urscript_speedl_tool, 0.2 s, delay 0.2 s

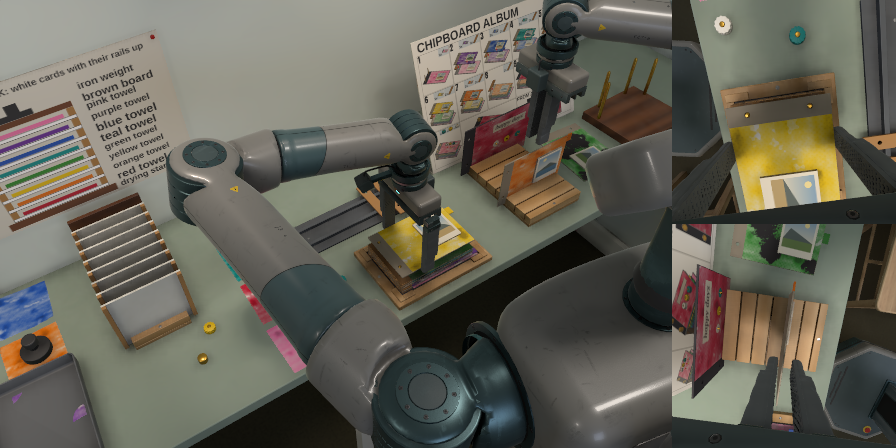R 344 794 955, -1 100 0, 51 0 -86, 16. L 75 895 774, 0 100 0, -50 0 86, 119. Camera 966, -5 73 68, 100 7 0

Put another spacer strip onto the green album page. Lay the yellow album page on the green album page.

speedl(in_tool([0.000, 0.000, 0.000, 0.00, 0.00, 0.00]), a=5) # right
rq_move(223) # right
speedl(in_tool([0.003, 0.001, 0.024, 0.00, 0.00, 0.00]), a=5) # left
rq_move(30) # left
